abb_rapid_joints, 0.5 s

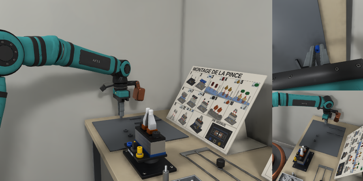R joints -23 12 92 0 76 34, 715 283 39, 0 -1 -100, 17 98 0, 13. Camera 221 -653 364, 52 83 -19, 85 -53 -1
MoveAbsJ [-23.5,11.8,92.0,-0.4,76.0,33.6], vmax, fine, tool0;
g_MoveTo 13.2;

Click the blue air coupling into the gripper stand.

MoveAbsJ [-18.2,5.2,94.0,-0.3,80.5,28.3], vmax, fine, tool0;
g_MoveTo 0.4;
